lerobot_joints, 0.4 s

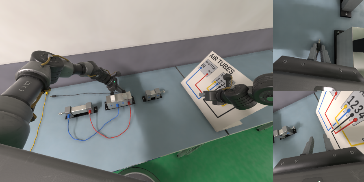R joints 100 49 -121 117 -35 -34 -51, 592 -276 177, 64 17 -75, 26 -97 0, 32. L joints 81 30 -126 62 -19 27 -113, 653 236 16, 17 -53 -83, -95 -31 1, 15. Torso joints 781. Base. Head 12 50. Camera 126 15 673, 64 13 -76, 20 -98 0
{"right_j1.pos": 100.1, "right_j2.pos": 49.5, "right_j3.pos": -121.5, "right_j4.pos": 116.8, "right_j5.pos": -34.9, "right_j6.pos": -34.1, "right_j7.pos": -51.1, "right_grip.pos": 29, "left_j1.pos": 80.9, "left_j2.pos": 29.9, "left_j3.pos": -125.8, "left_j4.pos": 61.8, "left_j5.pos": -18.8, "left_j6.pos": 27.3, "left_j7.pos": -113.0, "left_grip.pos": 13, "t1.pos": 780.9, "forward.pos": 0.0, "left.pos": 0.0, "turn_left.pos": 0.0, "pan.pos": 11.5, "tilt.pos": 49.5}

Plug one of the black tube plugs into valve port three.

{"right_j1.pos": 100.2, "right_j2.pos": 49.6, "right_j3.pos": -121.5, "right_j4.pos": 117.0, "right_j5.pos": -34.9, "right_j6.pos": -34.2, "right_j7.pos": -51.0, "right_grip.pos": 29, "left_j1.pos": 84.2, "left_j2.pos": 32.3, "left_j3.pos": -125.3, "left_j4.pos": 67.5, "left_j5.pos": -20.7, "left_j6.pos": 24.6, "left_j7.pos": -111.3, "left_grip.pos": 0, "t1.pos": 780.9, "forward.pos": -0.1, "left.pos": 0.0, "turn_left.pos": 0.0, "pan.pos": 11.4, "tilt.pos": 49.5}
